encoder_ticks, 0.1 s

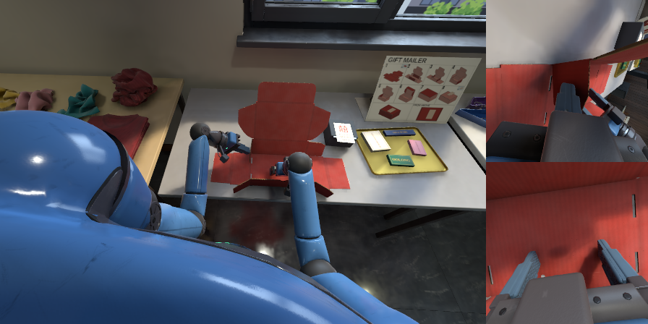R joints -31 13 102 -2 -93 5, 515 37 779, 34 17 -92, 44 -90 0, 93. L joints 22 6 109 49 -97 18, 522 216 825, 43 -64 -64, 25 -60 76, 0. Torso joints 565. Base. Camera 89 29 1476, 48 23 -84, 43 -90 0
1695,2196,3209,2025,991,2101,93,2302,2111,3284,2607,943,2256,0,565,0,0,2048

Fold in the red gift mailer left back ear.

1695,2195,3189,2026,1007,2098,94,2266,2093,3315,2567,979,2284,1,564,0,0,2048
